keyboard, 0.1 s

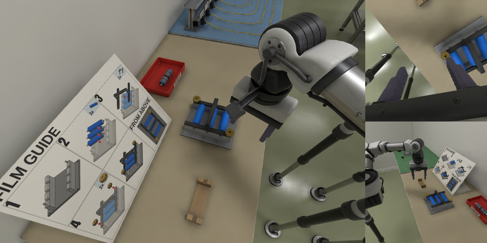R 146 381 240, 0 100 0, -76 0 65, 70. Base. Camera 576, -3 82 56, 100 4 0

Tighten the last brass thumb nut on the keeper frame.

> d2 r7 s8
